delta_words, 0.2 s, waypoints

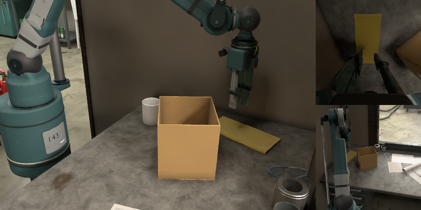R 302 483 1030, 0 100 0, -72 0 -70, 42. Camera 622, 0 44 90, 100 0 0

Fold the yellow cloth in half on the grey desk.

R right 27 down 59 near 13 tipaway 0
